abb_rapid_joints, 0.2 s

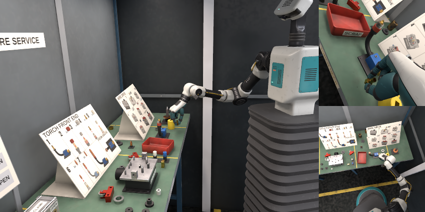R joints 2 44 109 46 -69 0, 456 -387 78, 0 0 -100, 97 24 0, 2, tips 15 34 124, 17 57 125, 7 43 70, -10 40 62, -21 39 56. Torso joints 456. Base. Camera 775 1044 600, -14 -95 -27, -99 16 -4
MoveAbsJ [2.2,44.0,109.1,45.9,-68.9,-0.2], vmax, fine, tool0;
g_MoveTo 1.8;
Set_thumb [14.6,33.5,124.2];
Set_index [16.8,57.2,125.3];
Set_middle [6.7,43.5,69.6];
Set_ring [-10.0,39.8,61.7];
Set_little [-20.7,39.3,55.5];
Set_torso [456.4];
Set_base [0.0,0.0,0.0];

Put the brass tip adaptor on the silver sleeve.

MoveAbsJ [8.3,46.0,111.1,51.1,-75.6,-1.5], vmax, fine, tool0;
g_MoveTo 0.2;
Set_thumb [16.3,48.6,119.5];
Set_index [18.7,43.5,119.8];
Set_middle [6.6,43.5,66.6];
Set_ring [-10.0,40.2,58.7];
Set_little [-20.2,39.7,54.5];
Set_base [-0.1,-0.1,0.0];
